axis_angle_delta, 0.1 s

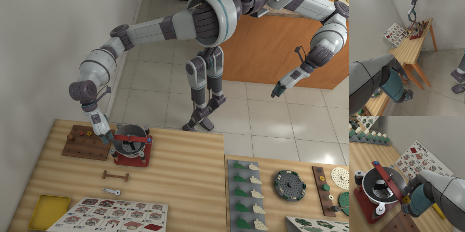R 42 -813 189, 0 0 -100, 95 -31 0, 22, tips 22 35 153, 34 78 155, 9 76 154. L 415 23 226, -2 -2 -100, 2 100 -2, 23, tips 21 -28 153, 22 -88 154, 9 -54 93. Base. Camera 552 -855 1113, -36 34 -87, 64 77 3

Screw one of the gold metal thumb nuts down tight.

right position: 0.0 0.2 0.0; rotation: -0.02 0.01 -1.00 23.5; gripper: 0.3; thumb: 0.1 1.5 -0.3; index: -0.1 -0.5 -0.2; middle: 0.0 -0.4 -0.2
left position: -0.1 0.1 -0.1; rotation: -0.46 0.89 0.04 0.1; gripper: 2.3; thumb: 0.0 0.0 0.0; index: 0.0 0.0 0.0; middle: 0.0 0.0 0.0
